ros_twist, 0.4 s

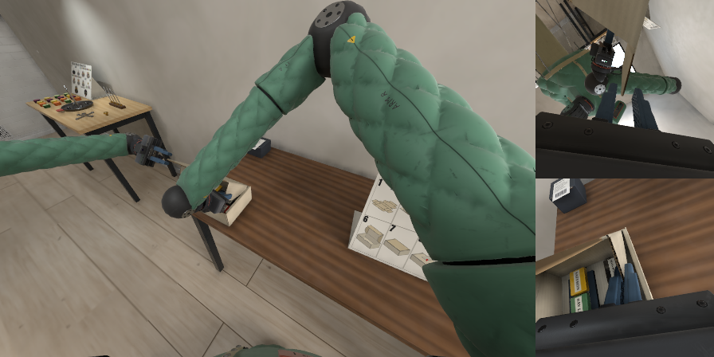R 598 154 127, 68 -39 -63, -58 -81 -12, 2. L 683 377 237, -47 -88 0, 63 -34 70, 24. Base. Head 0 41. Camera 147 8 618, 74 0 -67, 0 -100 1

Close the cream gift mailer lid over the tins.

right_twist: {linear: {x: 0.000, y: 0.000, z: 0.000}, angular: {x: 0.00, y: 0.00, z: 0.00}}
right_gripper: {position: 0.000}
left_twist: {linear: {x: -0.026, y: -0.041, z: 0.000}, angular: {x: 0.00, y: 0.00, z: 0.00}}
left_gripper: {position: 0.024}
cmd_vel: {linear: {x: 0.000, y: 0.000}, angular: {z: 0.000}}
head: {pan: 0.00, tilt: 0.00}
